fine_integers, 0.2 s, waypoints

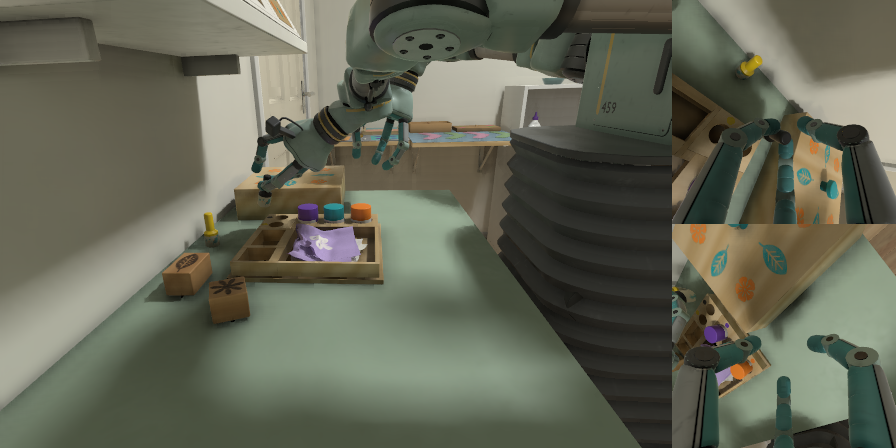R 456 -221 118, 35 13 -93, -87 -31 -38, 60, tips 0 -38 147, 33 19 146, -33 19 146. L 654 -88 107, 78 -20 -59, 57 -14 81, 20, tips 0 26 146, 14 -6 148, -13 -4 147. Base. Camera 454 566 261, 10 -93 -35, -99 -10 -3
45625,-22108,11835,-22908,16185,-3119,5976,0,-3767,14655,3300,1915,14641,-3289,1867,14641,65412,-8802,10665,18148,14100,7143,2010,0,2592,14647,1367,-576,14797,-1263,-446,14742,0,0,0

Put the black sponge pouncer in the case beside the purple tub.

45650,-22139,11843,-22901,16185,-3120,5993,0,-3777,14653,3316,1911,14634,-3333,1877,14633,63235,-9890,10586,17807,13373,7512,510,0,2645,14675,587,-458,14523,-455,-401,14426,6,-9,-1
